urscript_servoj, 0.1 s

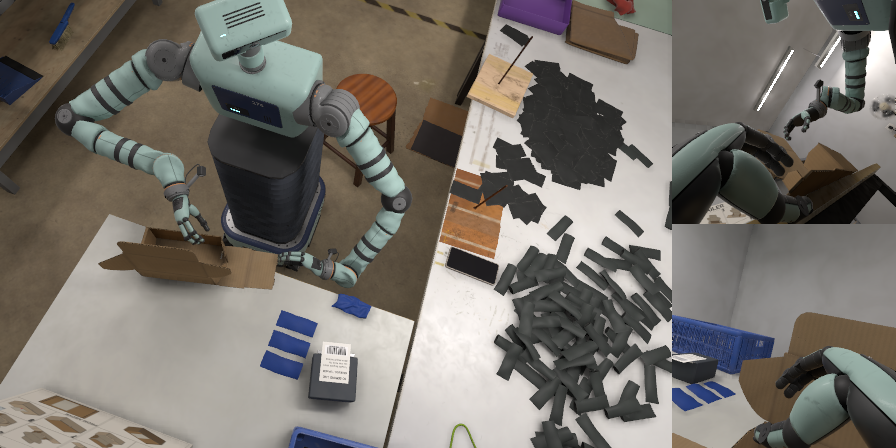R joints 63 57 -70 133 5 -55 131, 468 -1 909, 27 70 -66, 86 14 50, 40, tips 12 13 105, 18 65 105, 3 65 105. L joints 27 58 -55 77 -16 89 12, 414 210 753, 23 -92 -32, -8 31 -95, 34, tips 13 -16 105, 18 -63 106, 3 -62 105. Torso joints 176. Base. Camera 819 379 1992, -42 -4 -91, -30 95 10
servoj([1.1038, 0.9931, -1.2142, 2.3141, 0.0924, -0.9612, 2.2833]) # right
rq_move(130) # right
set_thumb([0.012, 0.013, 0.105]) # right
set_index([0.018, 0.065, 0.105]) # right
set_middle([0.003, 0.065, 0.105]) # right
servoj([0.4733, 1.0050, -0.9521, 1.3366, -0.2708, 1.5596, 0.2101]) # left
rq_move(148) # left
set_thumb([0.013, -0.016, 0.105]) # left
set_index([0.018, -0.063, 0.106]) # left
set_middle([0.003, -0.062, 0.105]) # left
set_torso([0.176])
set_base([0.000, 0.000, 0.0000])

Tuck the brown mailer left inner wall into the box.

servoj([1.2391, 0.9040, -1.2595, 2.3005, 0.4096, -1.1787, 2.2397]) # right
